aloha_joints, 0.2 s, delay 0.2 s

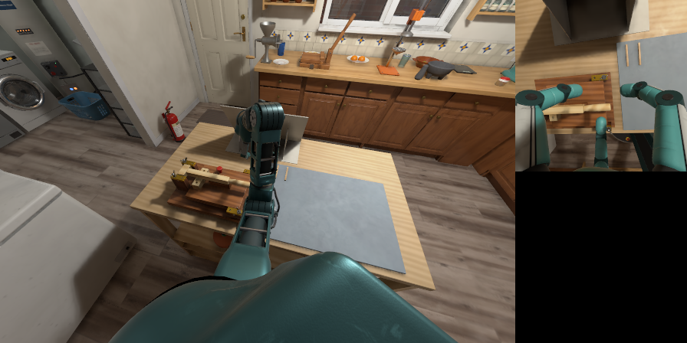R joints 53 48 113 31 -108 153, 438 -380 271, 23 -25 -94, -96 8 -26, 64, tips 0 -40 147, 35 20 147, -35 20 147. Torso joints 664. Base. Head -45 50. Camera 84 -54 695, 45 -45 -77, -71 -71 0
[0.930, 0.833, 1.969, 0.543, -1.878, 2.666, 0.43, 0.000, -0.040, 0.147, 0.035, 0.020, 0.147, -0.035, 0.020, 0.147, 0.664, 0.000, 0.000, 0.000, -0.786, 0.874]

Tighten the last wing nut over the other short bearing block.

[0.933, 0.852, 1.999, 0.553, -1.899, 2.685, 0.44, 0.000, -0.040, 0.147, 0.035, 0.020, 0.147, -0.035, 0.020, 0.147, 0.664, 0.000, 0.000, 0.000, -0.786, 0.874]
